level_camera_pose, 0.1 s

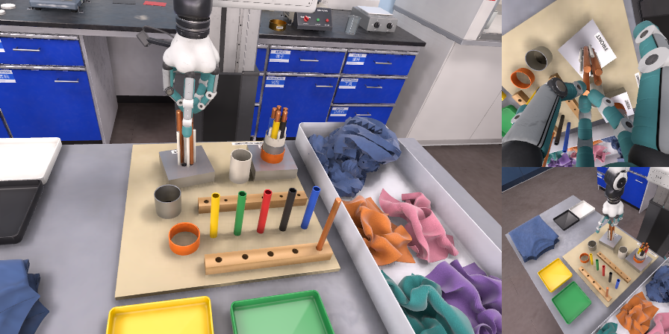R -89 340 602, -3 100 2, 93 2 37, 5, tips 0 -12 147, 89 -29 145, 7 8 146, -6 7 146, -89 -29 145. Camera 548, 7 63 77, 99 -11 0
R478585400497600502593502537005t500500500i500500500m500500500r500500500l500500500

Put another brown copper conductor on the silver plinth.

R478586400497600502593502537000t501514492m490482486r503496497
